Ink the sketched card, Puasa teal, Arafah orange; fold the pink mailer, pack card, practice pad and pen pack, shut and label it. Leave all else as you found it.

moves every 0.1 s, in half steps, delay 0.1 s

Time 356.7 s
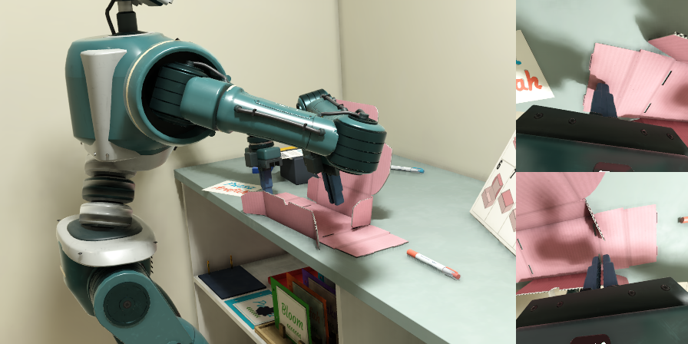C515 R527620614513598512552504415000e530570532 L492636690506599488549487414000e434547732

R464498462492504521500e495490474 L539488427483500491500
R457500461494504517500 L543496418482500490500
R447502459495502513500 L543498415480500488500e543512484
R443504460e488502470 L542498416479500487500e540514481
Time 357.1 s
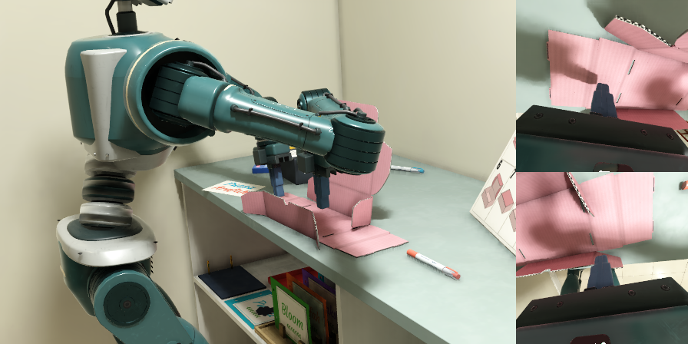C515 R518620605499600507549507413000e528570526 L501633673513596476548473416000e443550729

R447506465 L540496418480500488500e539520480
R462518478 L536500427483500491500e537522478
R480534488 L528510440489500494500e537518478
R496538496 L524518455493500496500
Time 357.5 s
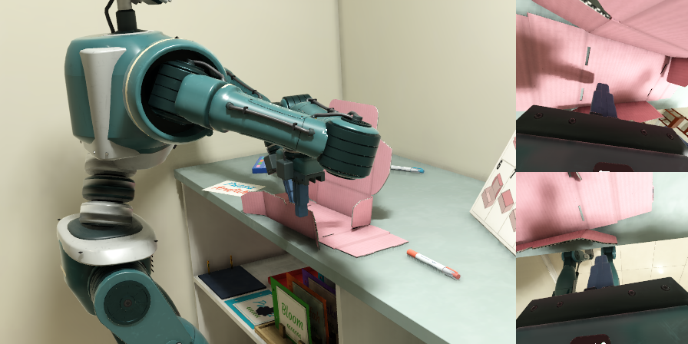C515 R508623599498600507549507413000e526571521 L509633656519591464545459421000e451554724

R501536499 L518520469
R503536500 L510520485
R503536500 L503520497
R503530500 L500516500
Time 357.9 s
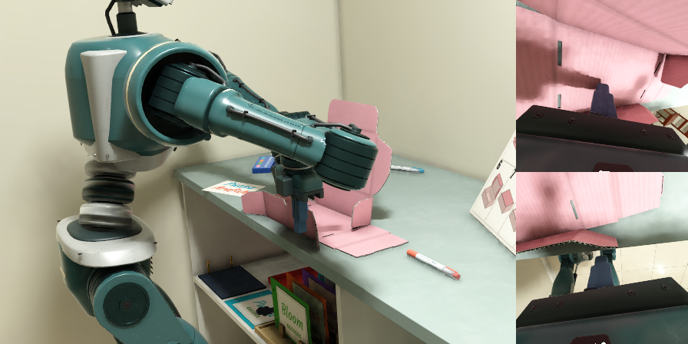C515 R508631598497600506549507413000e524574521 L512638651520590462545457422000e455557721

R501522501 L500512500
hold
R500504500
hold
